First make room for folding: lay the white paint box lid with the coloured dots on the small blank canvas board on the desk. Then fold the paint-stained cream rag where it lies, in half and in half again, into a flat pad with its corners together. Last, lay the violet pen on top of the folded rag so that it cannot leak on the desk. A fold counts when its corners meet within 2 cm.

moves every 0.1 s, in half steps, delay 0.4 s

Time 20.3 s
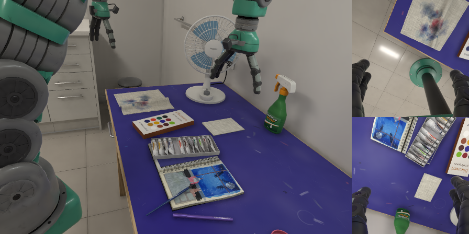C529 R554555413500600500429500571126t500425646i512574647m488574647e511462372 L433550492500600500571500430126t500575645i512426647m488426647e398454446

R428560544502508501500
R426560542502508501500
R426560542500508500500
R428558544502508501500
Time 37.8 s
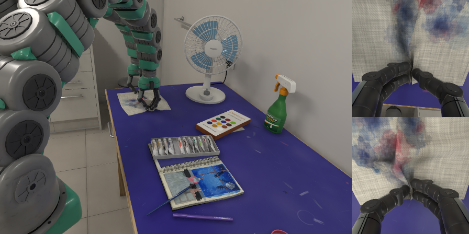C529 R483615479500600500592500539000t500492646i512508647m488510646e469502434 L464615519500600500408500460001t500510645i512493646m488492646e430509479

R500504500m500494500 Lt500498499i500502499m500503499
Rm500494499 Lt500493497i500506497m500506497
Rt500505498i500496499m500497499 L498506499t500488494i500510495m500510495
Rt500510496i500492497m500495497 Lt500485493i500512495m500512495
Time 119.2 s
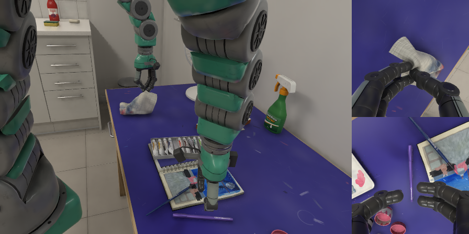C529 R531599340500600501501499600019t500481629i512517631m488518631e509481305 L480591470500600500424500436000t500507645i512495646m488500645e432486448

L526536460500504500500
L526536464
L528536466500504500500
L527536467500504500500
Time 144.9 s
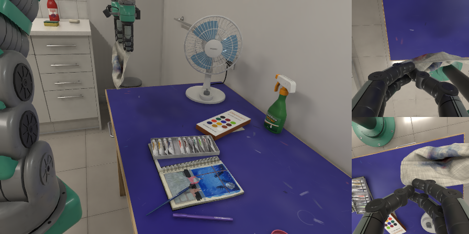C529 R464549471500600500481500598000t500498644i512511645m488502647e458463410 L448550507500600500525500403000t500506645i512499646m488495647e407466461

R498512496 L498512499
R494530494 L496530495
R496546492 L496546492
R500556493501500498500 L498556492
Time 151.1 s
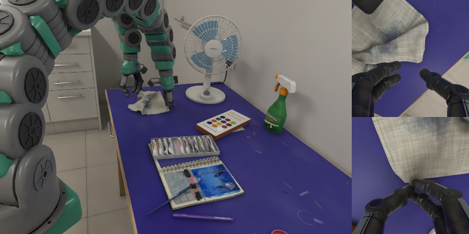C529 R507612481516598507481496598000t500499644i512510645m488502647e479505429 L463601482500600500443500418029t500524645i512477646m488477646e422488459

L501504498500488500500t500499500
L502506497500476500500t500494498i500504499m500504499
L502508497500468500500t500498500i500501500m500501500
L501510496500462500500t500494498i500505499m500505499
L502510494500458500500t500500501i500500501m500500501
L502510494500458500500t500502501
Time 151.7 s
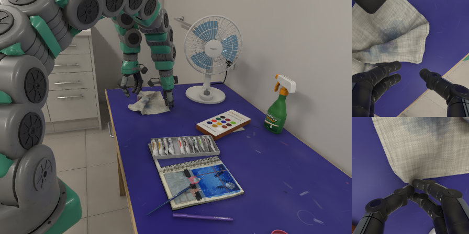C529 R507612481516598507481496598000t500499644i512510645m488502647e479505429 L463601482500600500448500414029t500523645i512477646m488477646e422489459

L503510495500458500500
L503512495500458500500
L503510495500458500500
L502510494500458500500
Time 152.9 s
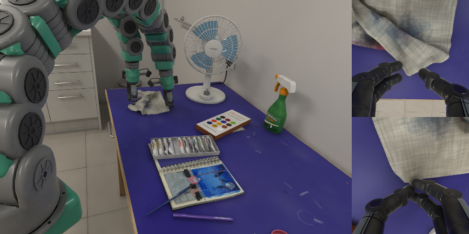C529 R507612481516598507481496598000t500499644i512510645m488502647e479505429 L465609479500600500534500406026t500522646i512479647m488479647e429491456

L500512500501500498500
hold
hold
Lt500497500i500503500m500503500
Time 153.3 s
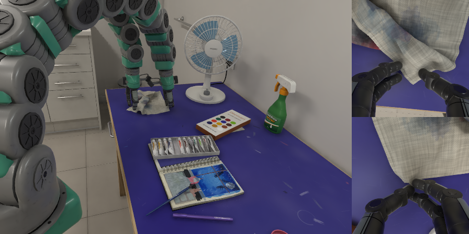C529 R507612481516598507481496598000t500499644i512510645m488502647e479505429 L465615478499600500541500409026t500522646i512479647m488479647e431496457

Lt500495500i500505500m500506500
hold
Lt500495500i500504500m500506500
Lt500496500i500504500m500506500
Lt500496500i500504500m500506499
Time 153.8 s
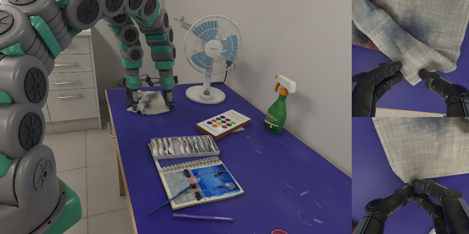C529 R507612481516598507481496598000t500499644i512510645m488502647e479505429 L465615478500600500541500409025t500521645i512480646m488479647e431496457

Lt500496500i500504500m500506499
Lt500496500i500504500m500505500
Lt500496500i500504500m500504500
Lt500496500i500504500m500505500
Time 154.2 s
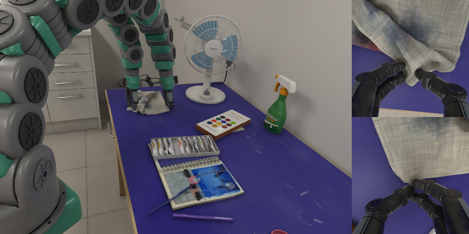C529 R507612481516598507481496598000t500499644i512510645m488502647e479505429 L465615478500600500541500409013t500515645i512485646m488486647e431496457

Li500504501m500506500
Lt500496501i500504501
Lt500496501i500504501m500505500
Lt500495500i500505500m500505499
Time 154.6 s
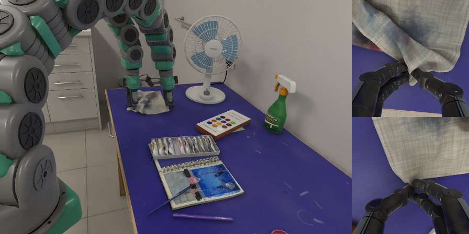C529 R507612481516598507481496598000t500499644i512510645m488502647e479505429 L465615478500600500541500409004t500511645i512490646m488491647e431496457

Lt500500499i500506499m500505499
Lt500494497i500504498m500506497
Lt500489495i500508496m500510495
L499506497t500483493i500511495m500513494
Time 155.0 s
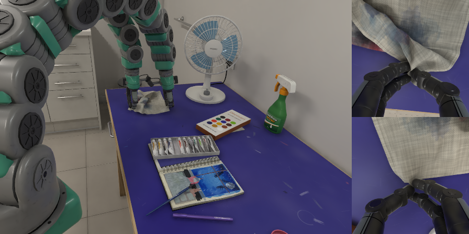C529 R507612481516598507481496598000t500499644i512510645m488502647e479505429 L465615478500600500541500409000t500508646i512494647m488495648e431496457

Lt500483492i500512494m500514493
hold
hold
R497482508499500502500 L493488500499494502500
R492464516499500504500 L488468499499488502500
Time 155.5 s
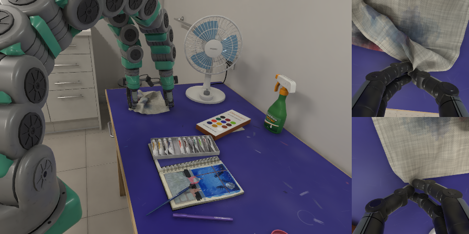C529 R507612481516598507481496598000t500499644i512510645m488502647e479505429 L465615478500600500541500409000t500507646i512495647m488495648e431496457

R487452523498502506500 L487450498500482500500
R485450523498502506500 L487442498500480500500
R483446525498504506500 L484438499500480500500
R485444526497504508500 L484440499499480502500
R483446525497502508500e480494513 L484440499499480502500
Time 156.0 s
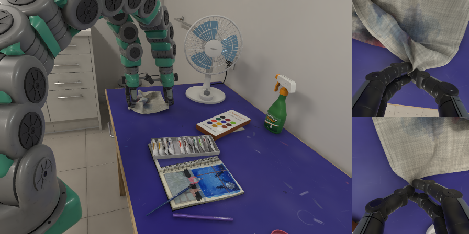C529 R506609483514599507481496598000t500499644i512510645m488502647e479503429 L464612478500600500545500411000t500507646i512495647m488495647e430494457

R486446524498502506500 L487438501500480500500
R486446524498502506500 L486440500499480502500
R486448524500502507500 L484442502497480501500
R485446526502502504500 L484440506497480501500
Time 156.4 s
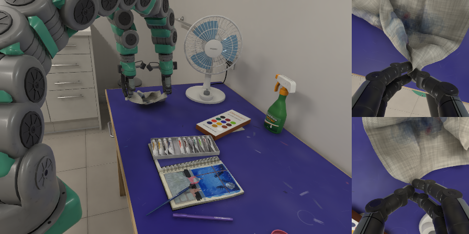C529 R503597488509599505484496599000t500499644i512511645m488502647e475500431 L460600478500600500558500418000t500507646i512495647m488496647e424484453

R487446527503502502500 L486440510500480500500
R490444527506502502500 L487442513499480502500
R492446526510502499500 L486444517499480502500m500514494
R492446526511500498500 L487444523499482502500
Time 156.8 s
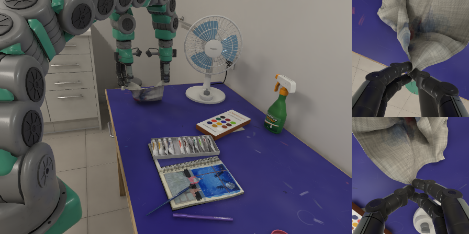C529 R500585493504600505485496599000t500499644i512511645m488502647e472498434 L457587478500600500569500428000t500507646i512495647m488496647e419475450

R491444528512500496500 L489444524500484500500
R492444526515500496500e484476492 L491446528500482500500
R492444526515500496500e485476490 L488446526499482502500
R492446526515500496500 L490446527499484502500
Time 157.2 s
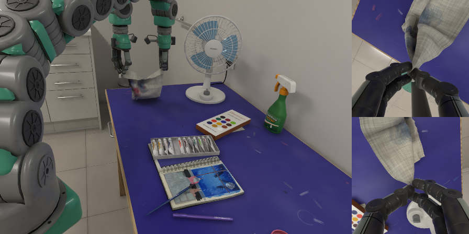C529 R497573499503600509487491599000t500499644i512511645m488502647e469495435 L454574481500600500579500439000t500507646i512495647m488496647e414468449

R492448526515500496500 L491446528500484500500
R493454524512500496500 L490454522500484500500
R494464520509500497500 L492464519502488501500
R498480511 L495480511502494501500
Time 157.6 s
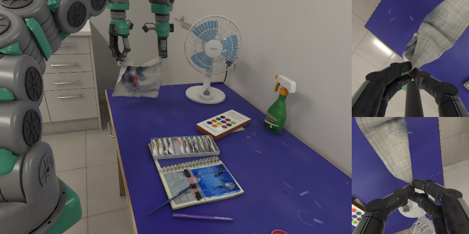C529 R495561505506598519486482597000t500499644i512511645m488502647e466489433 L452562486500600499586500450000t500507646i512495647m488496648e410462449

R501494503503500499500
L500500500
R500500500
hold
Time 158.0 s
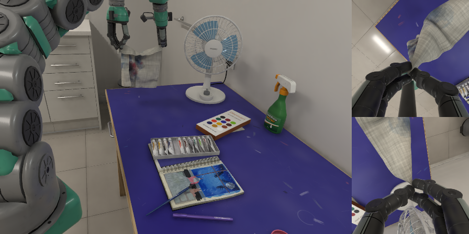C529 R494550510509596528486473595000t500499644i512511645m488502647e464485432 L450551491500600500592500460000t500507646i512495647m488496648e408459450

hold
hold
R501520498497500501500 L499520497
R501540498494500501500 L498540496
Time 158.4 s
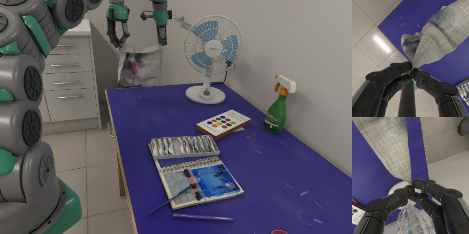C529 R494550510509595529486473595000t500499644i512511645m488502647e464484432 L450551492500600500592500460000t500507646i512495647m488496648e408459450

R503554495491500503500 L497552493
R506560492489500505500 L501556491e502524511
R507560486488500504500 L505560482
R509558479486500503500 L508562474
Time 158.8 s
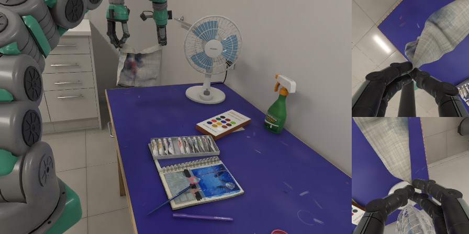C529 R494551510509596528486473595000t500499644i512511645m488502647e464485432 L450552491500600500592500460000t500507646i512495647m488496648e408459450

R513558473485500504500 L512560472
R517560468484500506500e513540513 L513560466
R516562465482500505500 L515560462
R514560464483500503500 L515558462
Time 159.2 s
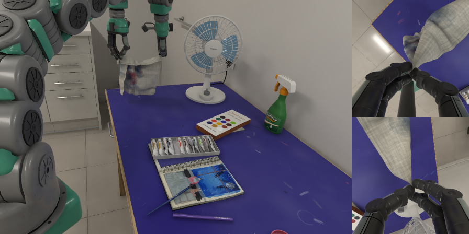C529 R495564508506598521486480597000t500499644i512511645m488502647e466492436 L450564489500600500592500460000t500507646i512495647m488496648e409464452

R520556463489500502500 L516556461
R519554460492500502500 L516556458
R520554456493500503500 L519552457
R520550456 L521550457
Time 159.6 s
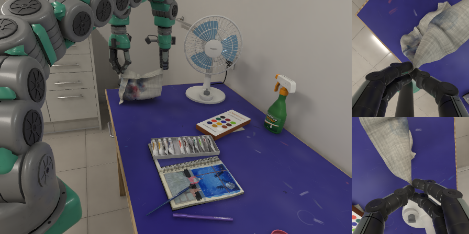C529 R498577501503600509487491599000t500499644i512511645m488502647e469500438 L453578482500600500592500460000t500507646i512495647m488496648e414469450

R520552456497500501500 L519552453
R519550453497500501500 L519552453
R521548449 L520546451
R523542448499500502500 L524542449
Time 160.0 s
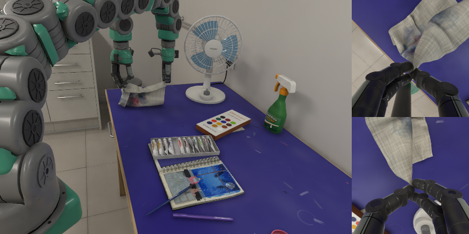C529 R502590491501600502487498599000t500499644i512511645m488502647e476503435 L457591472500600500592500460000t500507646i512495647m488496648e422476445

R523534451 L524536449
R523530448 L521532447
R523528448 L521528447
R524526446 L521528447
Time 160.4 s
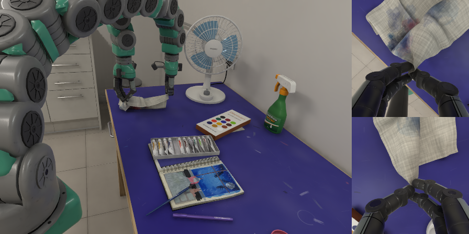C529 R506600482501600501487500599000t500499644i512511645m488502647e481503431 L461600463500600500592500460000t500507646i512496647m488496648e428481441

R523526448 L523528448
R522526452 L521526449
R518524459 L516522461
R514518471 L513518473
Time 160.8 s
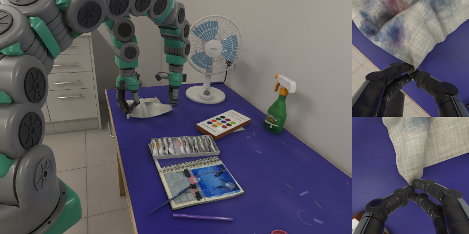C529 R511607471500600500487500599000t500499644i512511645m488502647e488503423 L466607452500600500592500460000t500507646i512496647m488496648e435485434

R505512484 L509510487
L503504495498500499500
hold
hold
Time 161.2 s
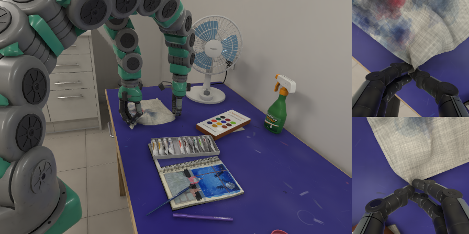C529 R515612461500600500487500599000t500499644i512511645m488502647e495503416 L470613442500600500592500460000t500507646i512496647m488496648e441489427

hold
hold
hold
hold
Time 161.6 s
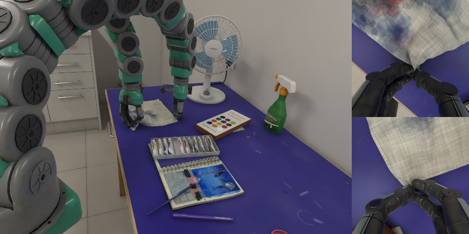C529 R516614460500600500487500599000t500499644i512511645m488502647e497503415 L471615440500600499592500460000t500507646i512495647m488496648e442490426

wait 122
Rt500506496i500497498m500492496 Lt500488494i500508496m500510495
Rt500493500i500504500m500505499 Lt500501498i500496499m500497498
Rt500480501i500512501m500517500 Lt500514500i500484500m500484499
Ri500514502m500521500 Lt500518500i500481500m500482499
Rt500482501 Lt500517501i500483501m500482500
Ri500505501m500510500 Lt500508500i500491500m500490500
Li500497500m500496500
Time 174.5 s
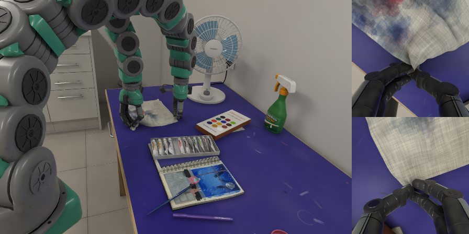C529 R516614459500600500487500599001t500492644i512514645m488507646e497504415 L471615440500600499592500460001t500510645i512491646m488492646e442490426

hold
hold
hold
hold
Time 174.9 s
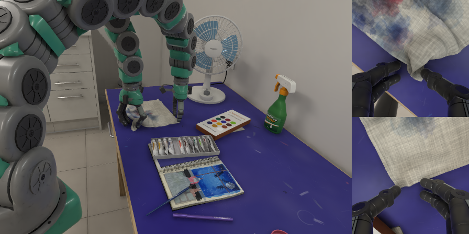C529 R516614459500600500487500599031t500475645i512524647m488523647e497504415 L471615440500600499592500460033t500525646i512476647m488476647e442490426

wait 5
R501488498 L500492500
R501468498 L500482500e492486502
R498444499500492500500 L502470501e486478500
R497424498500482500500 L500460500e483472496
R494434494500464500500 L497450508500494500500
R493466488497446501500 L495444518499486502500
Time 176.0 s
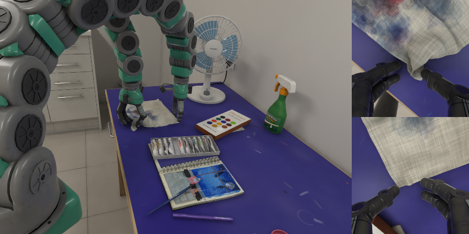C529 R516612459500600500487500599033t500474645i512524647m488524647e497503414 L471614440500600499592500460033t500525646i512476647m488476647e442490426

R490488486497434501500 L493454536499476502500
R490496486499432502500e502498482 L487474552499464502500
R489496488500432500500e500498481 L485490562500458500500
R487496487500432500500 L487496566502456501500
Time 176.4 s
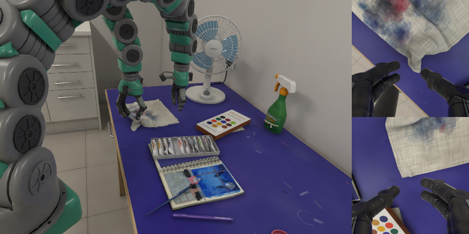C529 R515599458500600501468500595033t500474645i512524647m488525647e495494410 L470604441501600499593499463033t500525646i512476647m488476647e438484425

R477500487499432502500 L489498567502456501500
R467502488499434502500 L491498571500456500500
R454502489500432500500 L496500572500458500500
R450502489500432500500 L500504572502462501500
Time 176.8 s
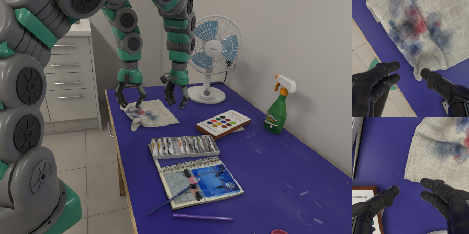C529 R513598455500600500426500567033t500474645i512524647m488525647e495492407 L468599452500600499599500489033t500525646i512476647m488476647e434480431

R449500490500432500500 L506504574503468499500
R447502489499432502500 L509502570501472498500
R452502490499436502500 L506504559500476500500
R455504492499442502500 L507504550500480500500
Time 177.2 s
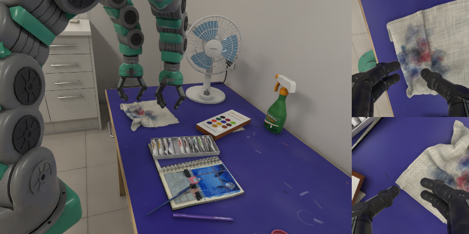C529 R505598453501600500403501523033t500474645i512524647m488525647e494490404 L467599467500600499598501520033t500525646i512476647m488476647e433482440

R462504492499452502500 L504502541503484499500
R473502494499464502500 L503500531503488499500
R485498497500478500500 L504500519501492498500
hold
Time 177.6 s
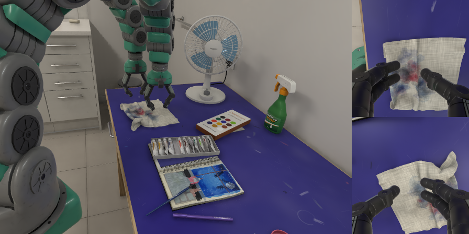C529 R495599451501600500403501475033t500474645i512524647m488525647e489488403 L468599481500600499592501539033t500525646i512476647m488476647e434486450

hold
hold
hold
R499516494 L498516499500502500500
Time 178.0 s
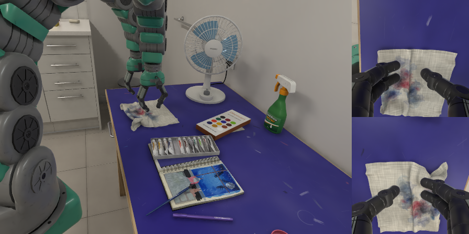C529 R489599449501600500412501453033t500474645i512524647m488525647e487487402 L469599487500600499588500547033t500525646i512476647m488476647e434488454

R499534490499502502500 L497534501
R502550487 L497550501500502500500
R502556487502504501500 L497558501
R499552490 L497552501500502500500
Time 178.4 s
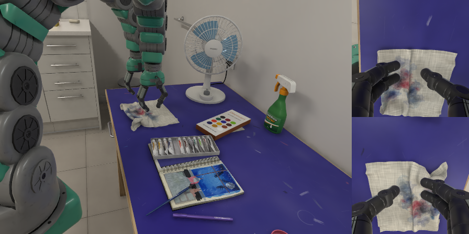C529 R489599449501600500411501454033t500474645i512524647m488524647e487487402 L469600487500600499589500546033t500525646i512476647m488476647e434488454

R499542494 L497538501
R500528500 L500526500
R501518498 L500518500
R500508500
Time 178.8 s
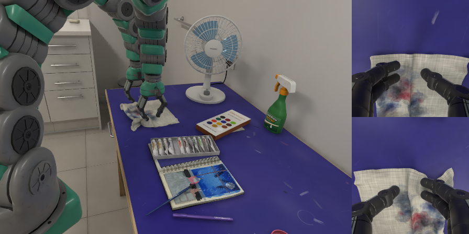C529 R489610447500600500410500456033t500474645i512524647m488525647e489492404 L468611487500600499589501545033t500525646i512476647m488476647e436495456

L500506500
hold
Lt500501500
Rt500502500i500498500m500498500 Lt500498500i500502500m500502500
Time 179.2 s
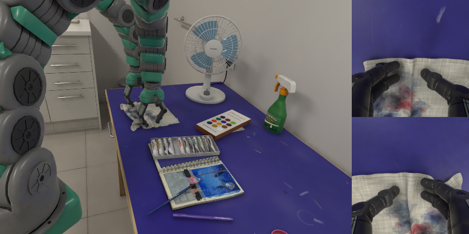C529 R489615446500600500410500456033t500474645i512524646m488524646e490497406 L468615487500600499589500545033t500525645i512475646m488476646e437499458

Rt500504500i500495500m500495500 Lt500495500i500504500m500505500
R502504501
Rt500504500i500496500m500496500 Lt500496500i500504500m500505500
Rt500504500i500496500m500496500 L498504499t500496500i500504500m500504500
Ri500496500m500496500 Lt500496500m500504500
R500502500t500504501i500496501m500496501 Lt500496500i500503500m500504500
Ri500496501m500496501 Lt500496500i500503500m500504500
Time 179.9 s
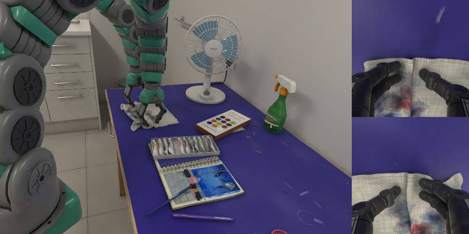C529 R489615447500600500410500456027t500477645i512521646m488521646e490497406 L468615487500600499589500545026t500522645i512478646m488479646e437499458

R500504500t500504500i500496500m500495500 Lt500496501i500503501m500504501
Rt500505500i500495500m500494500 L500506500t500496501i500503501m500504501
Rt500505500i500495500m500494500 Lt500496500i500504500m500505500
R500502500t500504500i500496500m500495500 L498506499t500495500i500504500m500506500
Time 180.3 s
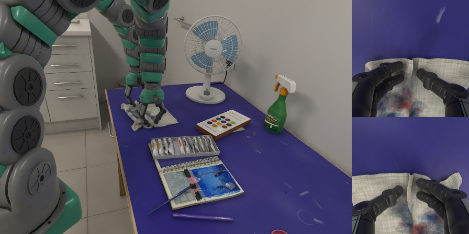C529 R489615447500600500410500456019t500481645i512516646m488517646e490497406 L468615487500600499589500545018t500517645i512482646m488483646e437499458

Rt500504500i500495500m500495500 Lt500495500i500504500m500506500
Rt500505500i500495500m500495500 L499504497t500495500i500504500m500505500
R502504501m500495500 Lt500495500i500504500m500505500
Rt500504500i500495500m500495500 L500506500t500495500i500504500m500505500
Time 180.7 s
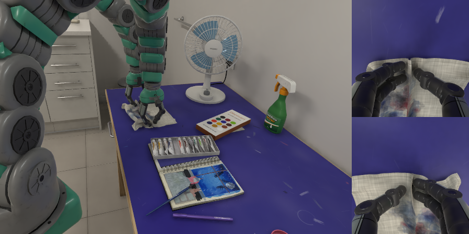C529 R489615447500600500410500456008t500486645i512511646m488511647e490497406 L468615487500600499589500545009t500513646i512485646m488488647e437499458

Rt500504500i500496500m500495500 Lt500495500i500504501m500506500
R500502500t500501500i500495500 L498506499t500500499i500504500m500501499
Rt500504498i500497498m500496498 L498506499t500500499i500505500m500501499
Rt500510496i500493497m500492496 Li500506499
